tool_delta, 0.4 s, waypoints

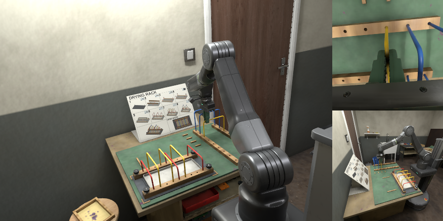R 176 563 1197, 1 100 0, -41 0 91, 5. Base. Camera 690, -4 37 93, 99 10 0

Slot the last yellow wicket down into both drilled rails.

R517481395500500486495 B500500500
